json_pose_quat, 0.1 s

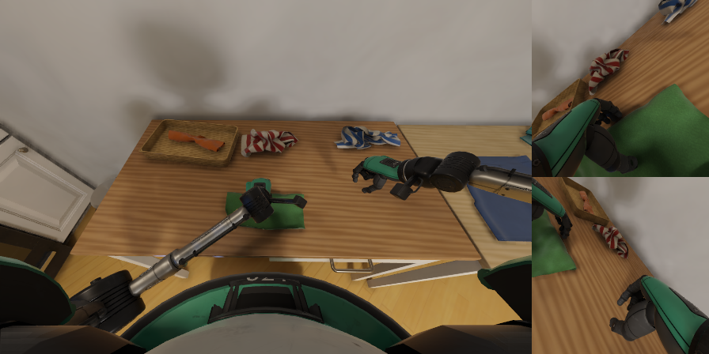R 393 -294 923, 5 2 -100, 88 46 5, 13, tips 15 27 124, 15 67 125, 6 43 74, -10 40 66, -21 40 59. L 382 4 838, 3 0 -100, -100 1 -3, 76, tips 15 -2 124, 21 -92 125, 4 -92 125, -12 -93 122, -27 -93 108. Base. Head 0 52. Camera 94 0 1380, 58 0 -81, 0 -100 0
{"right": {"position": [0.393, -0.294, 0.923], "rotation": [0.016, 0.518, 0.855, 0.022], "gripper": 0.013, "thumb": [0.015, 0.027, 0.124], "index": [0.015, 0.067, 0.125], "middle": [0.006, 0.043, 0.074], "ring": [-0.010, 0.040, 0.066], "little": [-0.021, 0.040, 0.059]}, "left": {"position": [0.382, 0.004, 0.838], "rotation": [0.011, -0.705, 0.709, -0.013], "gripper": 0.076, "thumb": [0.015, -0.002, 0.124], "index": [0.021, -0.092, 0.125], "middle": [0.004, -0.092, 0.125], "ring": [-0.012, -0.093, 0.122], "little": [-0.027, -0.093, 0.108]}, "base": [0.000, 0.000, 0.000], "head": [-0.001, 0.906]}

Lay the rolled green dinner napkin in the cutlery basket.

{"left": {"position": [0.382, 0.004, 0.839], "gripper": 0.070, "thumb": [0.015, -0.007, 0.124], "index": [0.021, -0.086, 0.125], "middle": [0.004, -0.087, 0.125], "ring": [-0.012, -0.089, 0.122], "little": [-0.027, -0.088, 0.109]}, "head": [0.000, 0.905]}
